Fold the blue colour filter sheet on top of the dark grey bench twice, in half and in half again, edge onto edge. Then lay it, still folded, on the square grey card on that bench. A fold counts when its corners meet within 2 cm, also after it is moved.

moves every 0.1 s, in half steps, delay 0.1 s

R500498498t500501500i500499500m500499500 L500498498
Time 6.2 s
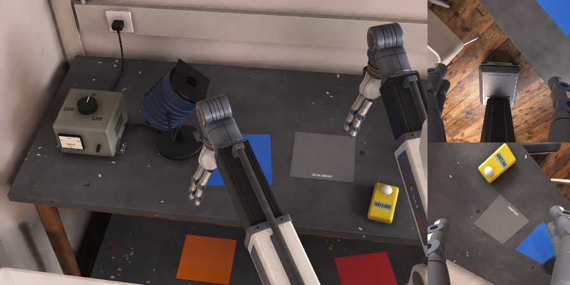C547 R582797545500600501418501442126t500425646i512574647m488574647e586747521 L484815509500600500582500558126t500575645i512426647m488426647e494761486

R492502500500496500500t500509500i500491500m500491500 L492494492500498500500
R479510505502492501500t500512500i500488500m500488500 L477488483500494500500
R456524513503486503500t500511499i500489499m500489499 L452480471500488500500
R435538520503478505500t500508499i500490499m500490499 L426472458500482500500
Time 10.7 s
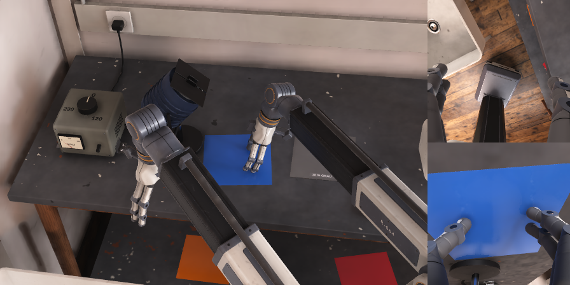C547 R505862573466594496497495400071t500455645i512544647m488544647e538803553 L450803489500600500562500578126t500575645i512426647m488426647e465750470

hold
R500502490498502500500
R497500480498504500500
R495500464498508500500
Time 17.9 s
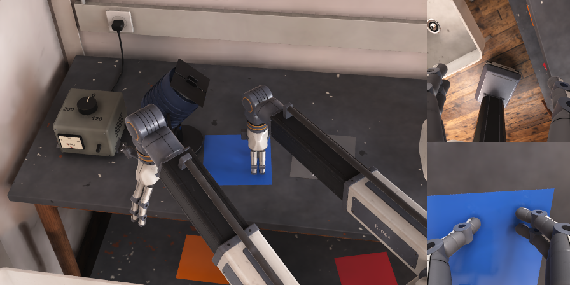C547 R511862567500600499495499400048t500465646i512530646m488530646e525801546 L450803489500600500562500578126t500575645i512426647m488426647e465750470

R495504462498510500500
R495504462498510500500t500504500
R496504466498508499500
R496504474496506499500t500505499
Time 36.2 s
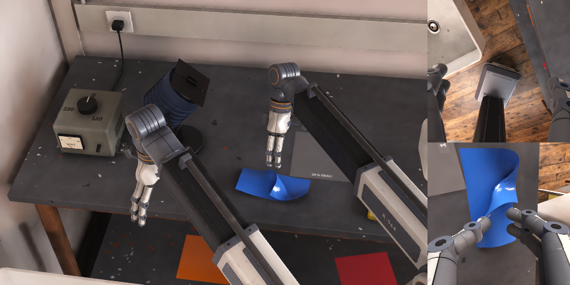C547 R523844554491594467475466409020t500481646i512518647m488518647e539787549 L450803489500600500562500578126t500575645i512426647m488426647e465750470

R493504473544500487500t500490500i500510500m500510500
R496510474536500489500
R497508480525500494500
R500506490514500497500
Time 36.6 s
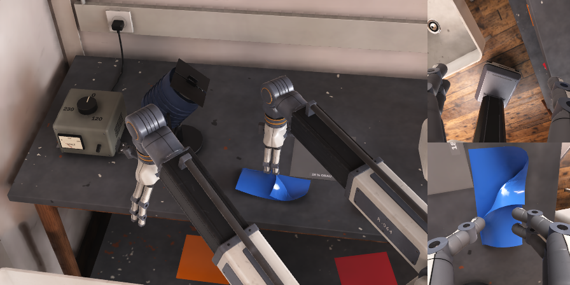C547 R521846550499600495473495404038t500471646i512527647m488527647e536787531 L450803489500600500562500578126t500575645i512426647m488426647e465750470

R499502496506500499500
hold
R501496498
hold
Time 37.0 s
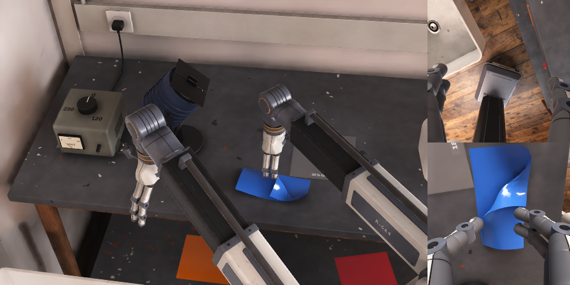C547 R521846550500600499473499404040t500471646i512528647m488528647e536787529 L450803489500600500562500578126t500575645i512426647m488426647e465750470

R503498495500508500500t500492500i500508500m500508500
R508500490500526500500t500484500i500517500m500517500
R511502485498538500500t500477500i500524500m500524500
R512502483498540500500t500475500i500527500m500527500
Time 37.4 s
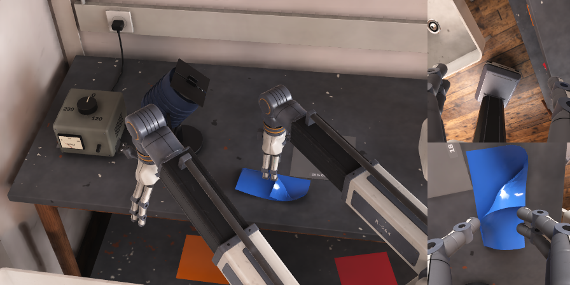C547 R522847548500600499462499407061t500460646i512538647m488539647e537787527 L450803489500600500562500578126t500575645i512426647m488426647e465750470

R511502485498538500500t500479500i500523500m500523500
R511500485500536500500t500485499i500514499m500514499
R509500487500534500500
R509500487500530500500
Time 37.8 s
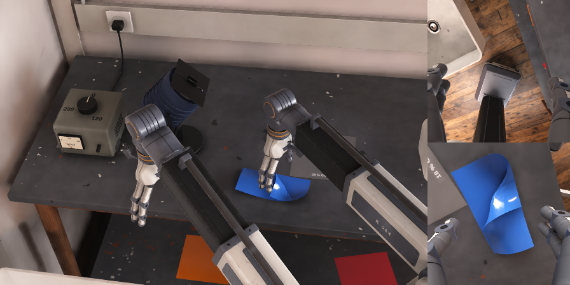C547 R524847545499600498439498421112t500435646i512564647m488564647e539788525 L450803489500600500562500578126t500575645i512426647m488426647e465750470

R507500488498528500500t500499500
R507500488498526500500
R508500490500524500500
R508500492500522502500
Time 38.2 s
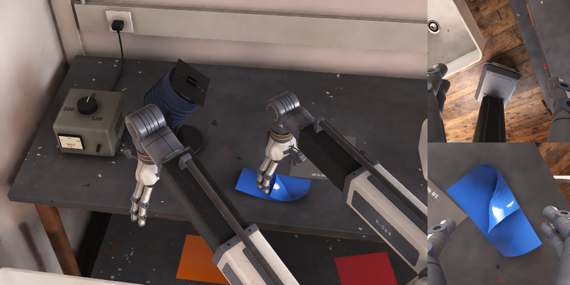C547 R525848543498600498424497435115t500433645i512565646m488565647e541789523 L450803489500600500562500578126t500575645i512426647m488426647e465750470

R506500492500520502500
R504500493500518500500
R504500493500514500500
R504498493500512500500
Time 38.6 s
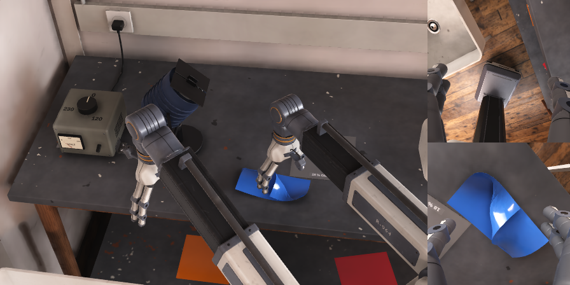C547 R526849542497600498416497446115t500433645i512565646m488565647e542789522 L450803489500600500562500578126t500575645i512426647m488426647e465750470

R504498493500510500500
R503498495500508500500
R503498497500506500500
R501498498500504500500
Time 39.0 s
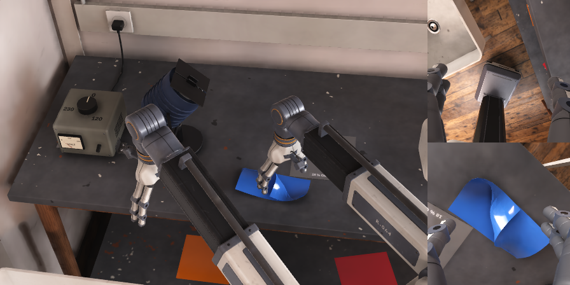C547 R527849541497600498413496452115t500433645i512565646m488565647e543789521 L450803489500600500562500578126t500575645i512426647m488426647e465750470

R501504498
R501514498
R501524498
R501532498
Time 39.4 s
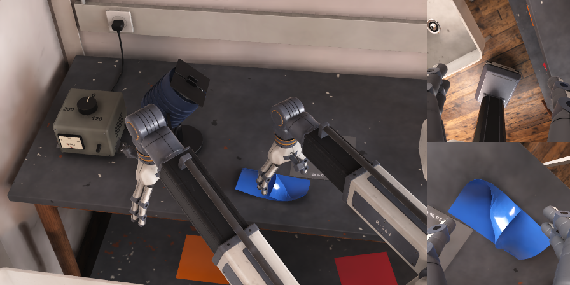C547 R527851541497600498412497453115t500433645i512565646m488565647e543792521 L450803489500600500562500578126t500575645i512426647m488426647e465750470

R501534498
R501534498
R501530498
R500524500
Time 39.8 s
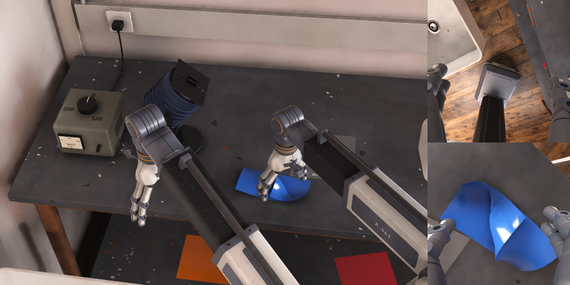C547 R527859541497600498412497453115t500433645i512565646m488565647e543798521 L450803489500600500562500578126t500575645i512426647m488426647e465750470

R500518500
R501510498
R501504498
hold
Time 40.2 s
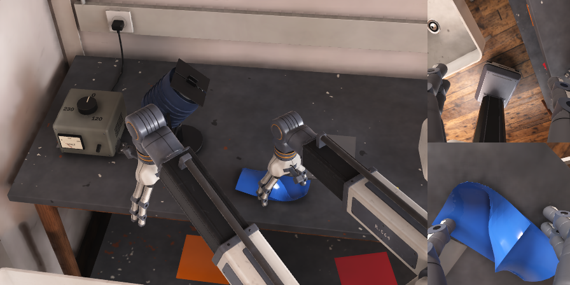C547 R527862541497600498412497453115t500433645i512565646m488565647e543800521 L450803489500600500562500578126t500575645i512426647m488426647e465750470

hold
R504500499499502502500t500502500i500499500
R506500501t500507501i500495501m500495501
R507500502t500504500i500496500m500497500
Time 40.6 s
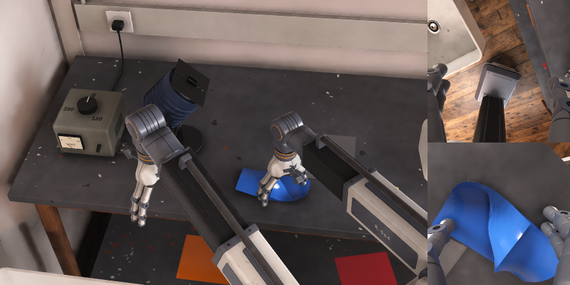C547 R527862541497600498412497453114t500434645i512565646m488565647e543800521 L450803489500600500562500578126t500575645i512426647m488426647e465750470

R507500502499500502500t500507502i500495501m500495501
R506500501t500519503i500487502m500487502
R506500501t500503500i500496500m500496500
R506502501497500505500t500501499i500498499m500499499
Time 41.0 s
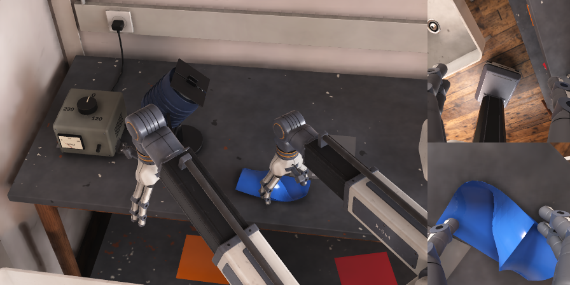C547 R528862542497600499412497453096t500442647i512555648m488556648e544800521 L450803489500600500562500578126t500575645i512426647m488426647e465750470

R507502502t500499499i500500499m500500499
R509502502t500501499i500498499m500498499
R509502502t500504500i500496500m500497500
R507500502499500504500t500505500i500496500m500496500
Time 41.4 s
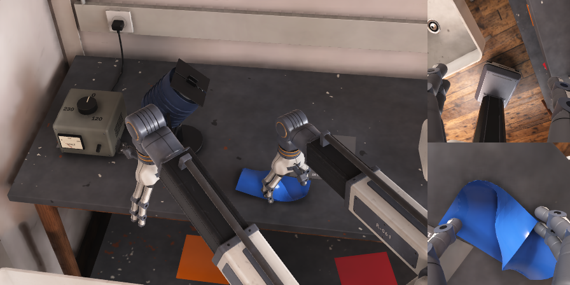C547 R529862542496600498412495453094t500443645i512553647m488554647e546800522 L450803489500600500562500578126t500575645i512426647m488426647e465750470

R507500502497500505500t500505500i500495500m500496500
R507500502497500505500
R507500502496500507500t500503501i500495500m500496500
R509500502496500507500t500503501i500496500m500496500
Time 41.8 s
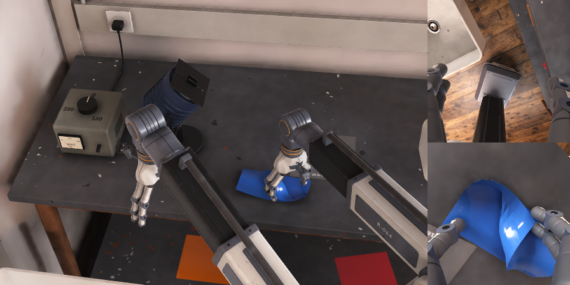C547 R531862543494600497412493453085t500448645i512549647m488551647e548800523 L450803489500600500562500578126t500575645i512426647m488426647e465750470

R509500504496500507500t500507501i500495500m500496500
R509500504496500507500t500503500i500496500m500496500
R507500502496500509500t500502500m500496500
Rt500502500m500496500
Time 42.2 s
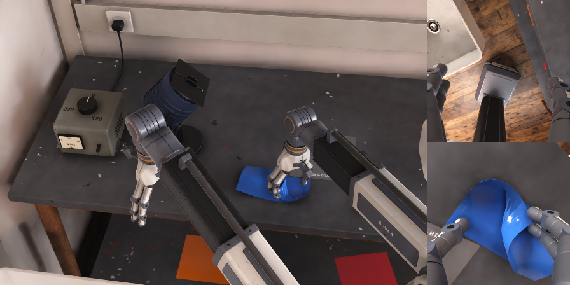C547 R532861544490599495412489454074t500453645i512543647m488546647e551800525 L450803489500600500562500578126t500575645i512426647m488426647e465750470

R502502500t500502500
Rt500501500i500498500
Rt500515499i500487499m500488499
Rt500526496i500479497m500480497
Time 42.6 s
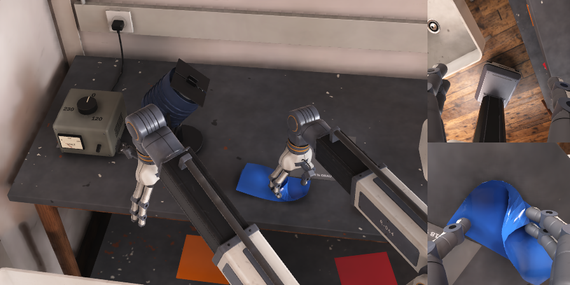C547 R532861544489599494412487454070t500454645i512542647m488543647e551800525 L450803489500600500562500578126t500575645i512426647m488426647e465750470

Ri500481497m500482497
Rt500513498i500487498m500487498
Rt500487503i500511502m500509502
Rt500478504i500520503m500518503
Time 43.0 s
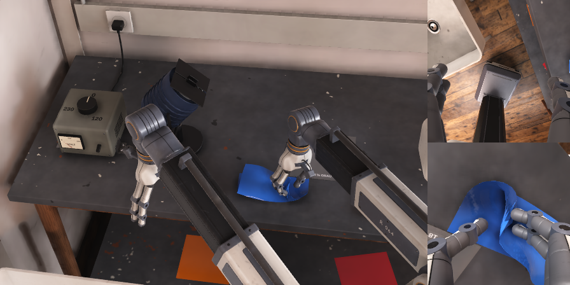C547 R532862544488599494412486454027t500478642i512521644m488523644e552800525 L450803489500600500562500578126t500575645i512426647m488426647e465750470

hold
Rt500487501i500510500m500510500
Rt500490500
Rt500491500
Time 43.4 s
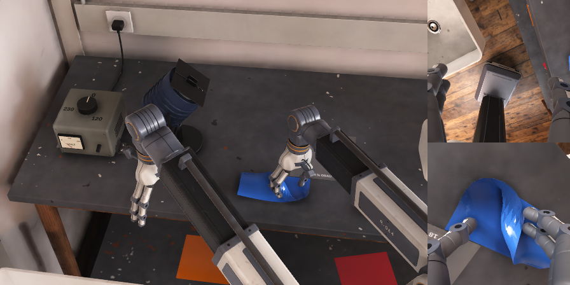C547 R532861544488599494412486454063t500461645i512541647m488541647e552800525 L450803489500600500562500578126t500575645i512426647m488426647e465750470

Rt500492500
R502500500500500498500t500493500
R502494500502500493500t500494501
R501484498507500486500
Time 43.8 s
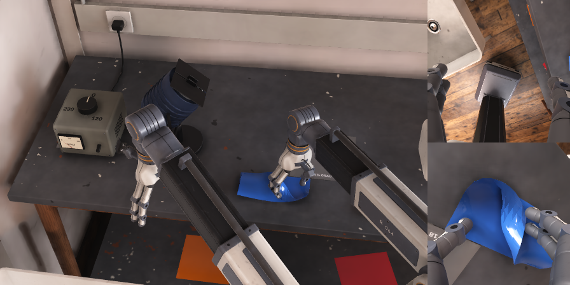C547 R532861544489599494412488454070t500454645i512542647m488542647e551800525 L450803489500600500562500578126t500575645i512426647m488426647e465750470

R500474498512500481500t500501500
R500468498513500476500t500504500
R502466500514500474500t500505500
R506466501514500474500
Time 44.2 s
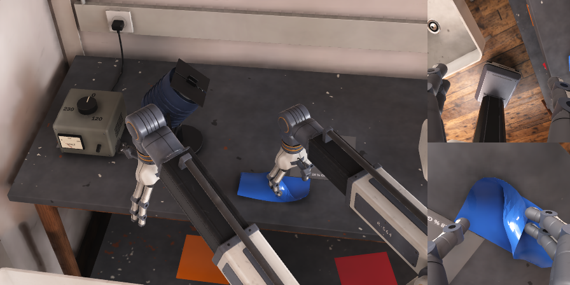C547 R532857544504600502412504453071t500454646i512542646m488542647e543795521 L450803489500600500562500578126t500575645i512426647m488426647e465750470

R509470502511500479500
R509476504508500484500
R507484502506500490500
R504492499
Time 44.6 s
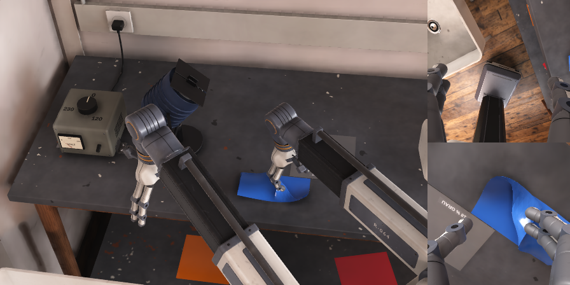C547 R534851545518598509413520454068t500457646i512542646m488542647e538792518 L450803489500600500562500578126t500575645i512426647m488426647e465750470

hold
hold
R495496497500506498500
R489492497501516498500
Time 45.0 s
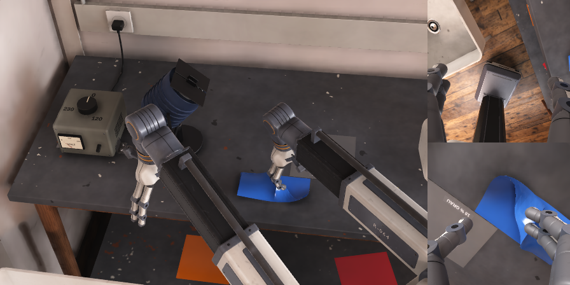C547 R534851545519598510413521455068t500457646i512542646m488542647e538792518 L450803489500600500562500578126t500575645i512426647m488426647e465750470

R479488497503528495500
R472486495502538493500
R469488493502542491500
R469492493502544491500
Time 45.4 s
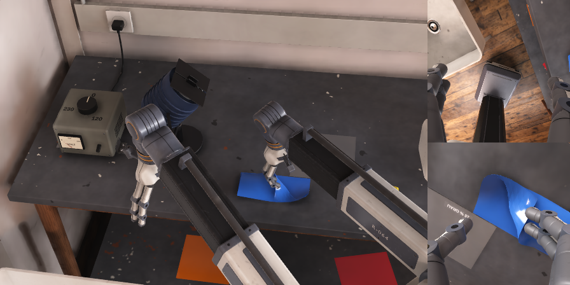C547 R530849544524597506407525475068t500457646i512542646m488542647e530791521 L450803489500600500562500578126t500575645i512426647m488426647e465750470

R468498494502544491500
R468502494500544492500
R472506495500542492500
R474508494500538492500
